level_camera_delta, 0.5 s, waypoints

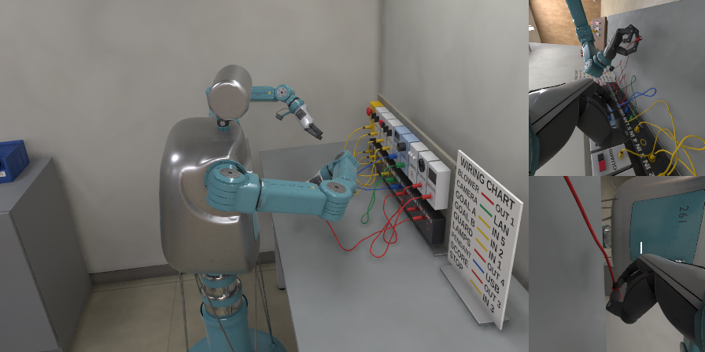R 66 837 1503, -30 75 59, -89 0 -46, 2, tips 17 35 106, 18 58 108, 6 45 62. L 160 694 1730, 66 75 6, -9 0 100, 11, tips 17 -28 107, 17 -66 108, 6 -43 75. Base. Camera 921, -4 44 90, 100 9 0

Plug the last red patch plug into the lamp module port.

R551424499501540501498t501507497i501494497m500499500 L500500500500500500499t500501500i500500501m500500500 B500500500
